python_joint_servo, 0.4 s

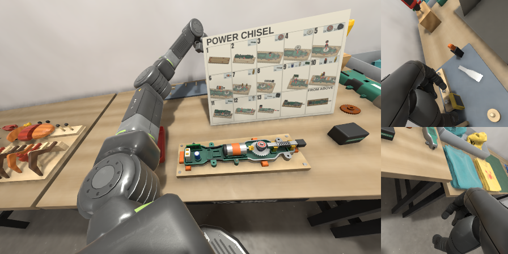R joints 110 68 -58 125 -94 98 -139, 432 -274 154, 2 -9 -100, 98 20 0, 18, tips 15 24 124, 15 70 125, 6 43 74, -10 41 66, -22 39 59. L joints 105 59 -69 42 102 -79 -56, 618 546 67, 9 6 -99, -80 59 -4, 28, tips 15 -17 124, 15 -76 125, 6 -43 75, -10 -40 66, -21 -39 59. Torso joints 155. Base. Head 54 39. Camera 146 70 373, 31 63 -71, 80 -58 -17
right.servo_j([1.923, 1.187, -1.007, 2.181, -1.639, 1.707, -2.422])
right.gripper.move(0.018)
right.move_thumb(0.015, 0.024, 0.124)
right.move_index(0.015, 0.070, 0.125)
right.move_middle(0.006, 0.043, 0.074)
right.move_ring(-0.010, 0.041, 0.066)
right.move_little(-0.022, 0.039, 0.059)
left.servo_j([1.836, 1.025, -1.212, 0.729, 1.781, -1.381, -0.977])
left.gripper.move(0.028)
left.move_thumb(0.015, -0.017, 0.124)
left.move_index(0.015, -0.076, 0.125)
left.move_middle(0.006, -0.043, 0.075)
left.move_ring(-0.010, -0.040, 0.066)
left.move_little(-0.021, -0.039, 0.059)
torso.move(0.155)
base.move(0.000, 0.000, 0.000)
head.move(0.949, 0.681)

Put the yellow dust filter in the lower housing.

right.servo_j([1.894, 1.193, -1.017, 2.188, -1.656, 1.686, -2.423])
right.gripper.move(0.017)
right.move_thumb(0.014, 0.024, 0.124)
right.move_middle(0.006, 0.044, 0.074)
right.move_ring(-0.010, 0.041, 0.065)
left.servo_j([1.746, 1.018, -1.196, 0.724, 1.798, -1.322, -1.005])
left.gripper.move(0.025)
left.move_thumb(0.015, -0.018, 0.124)
left.move_index(0.015, -0.075, 0.125)
left.move_middle(0.006, -0.043, 0.073)
left.move_little(-0.021, -0.039, 0.058)
torso.move(0.161)
